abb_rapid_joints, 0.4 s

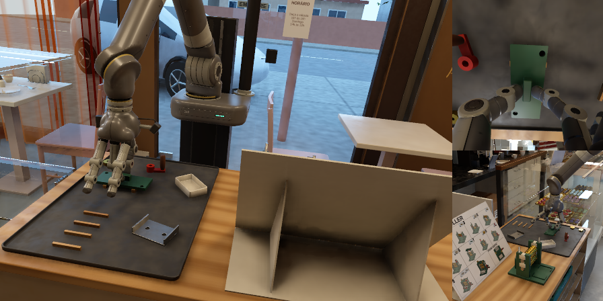R joints 15 27 4 110 -16 49 -23, 556 -106 46, 0 0 -100, 100 -1 0, 11, tips 0 -19 176, 30 125 156, 0 15 179, -30 124 158. Torso joints 756. Base. Camera 1291 245 464, -91 -10 -39, -14 99 9
MoveAbsJ [15.2,27.5,3.8,110.2,-15.5,49.4,-22.6], vmax, fine, tool0;
g_MoveTo 11.4;
Set_thumb [0.0,-19.3,175.9];
Set_index [30.3,125.1,156.3];
Set_middle [0.0,15.3,178.6];
Set_ring [-30.3,123.9,157.7];
Set_torso [755.6];
Set_base [0.0,0.0,0.0];

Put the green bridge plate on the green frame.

MoveAbsJ [15.3,27.0,3.9,110.2,-15.7,50.0,-23.2], vmax, fine, tool0;
g_MoveTo 0.0;
Set_thumb [0.0,9.7,160.5];
Set_index [30.3,116.1,163.8];
Set_middle [0.0,-28.0,151.6];
Set_ring [-30.3,115.1,164.9];
